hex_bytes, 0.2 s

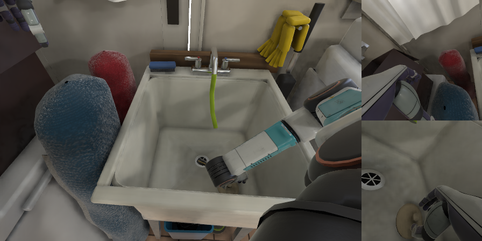R 196 663 313, 5 99 -9, 75 2 66, 44, tips 15 17 122, 21 77 123, 4 76 123, -12 77 120, -28 79 107. L -288 118 366, 0 100 0, 65 0 -76, 93, tips 15 10 122, 21 -103 119, 4 -105 123, -13 -106 119, -28 -102 98. Camera 715, 0 71 70, 100 0 0

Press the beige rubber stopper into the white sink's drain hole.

7FA8028118008008009288008358068008008008007EB8008007E88008007EA807800800800800800800000800800800800800800800800800800800800800800800
